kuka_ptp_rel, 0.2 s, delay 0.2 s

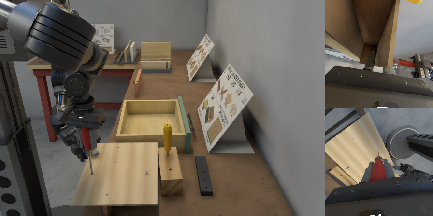R joints 83 41 -119 136 -69 -28 104, 318 -274 1006, 0 0 -100, -97 23 0, 27. L joints 0 -1 -80 62 36 22 -75, 303 -171 886, 68 -74 0, 0 0 100, 22. Torso joints 939. Base. Camera 560 -994 1469, -1 91 -42, 100 2 0

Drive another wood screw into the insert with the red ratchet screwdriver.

R: PTP_REL {A1 -0.50, A2 -0.26, A3 0.87, A4 0.03, A5 -1.31, A6 0.17, A7 -23.81}
R: GRIP(0.0)
L: PTP_REL {A1 0.02, A2 0.02, A3 -0.01, A4 0.09, A5 -0.02, A6 -0.08, A7 -0.01}
